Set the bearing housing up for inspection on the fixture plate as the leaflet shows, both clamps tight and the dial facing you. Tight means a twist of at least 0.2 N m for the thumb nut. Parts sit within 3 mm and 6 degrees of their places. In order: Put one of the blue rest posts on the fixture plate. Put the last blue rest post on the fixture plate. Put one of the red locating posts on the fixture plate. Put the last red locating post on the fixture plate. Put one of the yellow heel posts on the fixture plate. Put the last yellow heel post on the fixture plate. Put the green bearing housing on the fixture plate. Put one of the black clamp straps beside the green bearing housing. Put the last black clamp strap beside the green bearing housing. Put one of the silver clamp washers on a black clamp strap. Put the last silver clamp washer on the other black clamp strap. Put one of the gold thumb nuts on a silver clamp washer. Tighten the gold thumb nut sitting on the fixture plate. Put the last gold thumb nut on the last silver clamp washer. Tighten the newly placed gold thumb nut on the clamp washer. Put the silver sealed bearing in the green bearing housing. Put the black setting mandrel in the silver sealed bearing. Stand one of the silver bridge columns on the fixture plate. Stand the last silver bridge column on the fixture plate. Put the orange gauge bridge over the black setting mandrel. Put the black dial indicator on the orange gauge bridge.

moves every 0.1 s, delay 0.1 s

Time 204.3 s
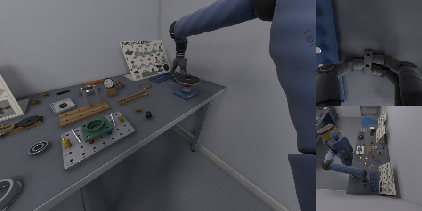C534 R539578450500600500566500425015t500477658i515515660m485514660e581476346 E497534

R499492499
R499491498
R500490498t500504499i500496499m500497499
R500489499t500504498m500496499
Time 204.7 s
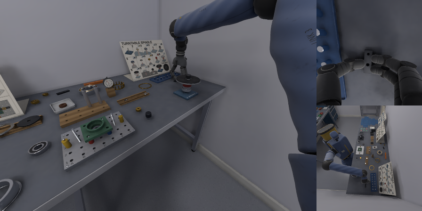C534 R539576450500600500566500425013t500478659i515513660m485514660e581475345 E497534

R499489499
R499490499t500505498
R499493499
hold
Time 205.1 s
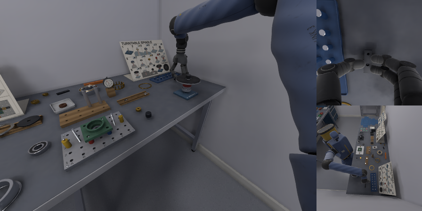C534 R540572450500600500566500425012t500478659i515513660m485513660e580474344 E497534

hold
hold
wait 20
R499492499
R499486499
